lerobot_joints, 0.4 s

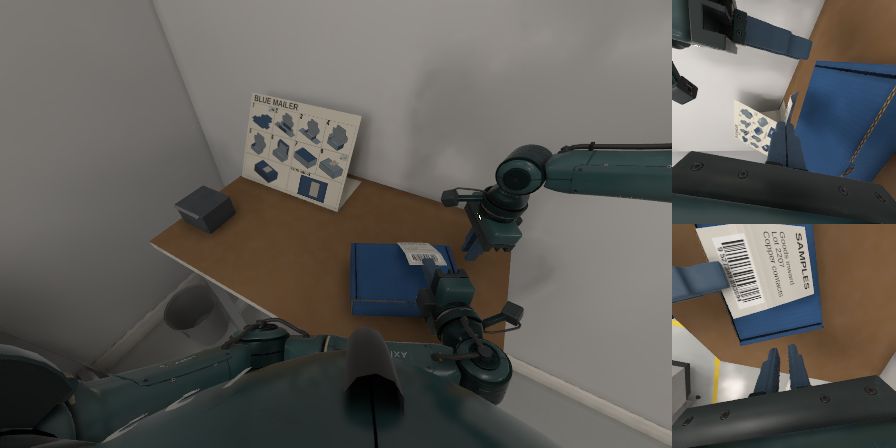R joints 105 47 -122 101 95 -66 -44, 471 -241 149, 4 1 -100, 100 8 4, 13. L joints 34 -14 -85 85 -43 -99 -9, 419 -145 155, 96 10 -26, -26 -1 -96, 0. Torso joints 494. Base. Camera 110 8 573, 70 7 -71, 10 -99 0
{"right_j1.pos": 105.3, "right_j2.pos": 46.7, "right_j3.pos": -122.1, "right_j4.pos": 101.1, "right_j5.pos": 95.5, "right_j6.pos": -66.1, "right_j7.pos": -44.1, "right_grip.pos": 12, "left_j1.pos": 33.5, "left_j2.pos": -14.5, "left_j3.pos": -85.3, "left_j4.pos": 84.6, "left_j5.pos": -43.3, "left_j6.pos": -99.3, "left_j7.pos": -9.0, "left_grip.pos": 0, "t1.pos": 494.0, "forward.pos": 0.0, "left.pos": 0.0, "turn_left.pos": 0.0}

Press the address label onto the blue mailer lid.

{"right_j1.pos": 101.6, "right_j2.pos": 37.5, "right_j3.pos": -119.2, "right_j4.pos": 94.5, "right_j5.pos": 96.6, "right_j6.pos": -65.9, "right_j7.pos": -40.9, "right_grip.pos": 12, "left_j1.pos": 31.1, "left_j2.pos": -13.7, "left_j3.pos": -87.0, "left_j4.pos": 78.0, "left_j5.pos": -44.6, "left_j6.pos": -94.2, "left_j7.pos": -2.9, "left_grip.pos": 0, "t1.pos": 494.0, "forward.pos": 0.0, "left.pos": -0.2, "turn_left.pos": 0.0}
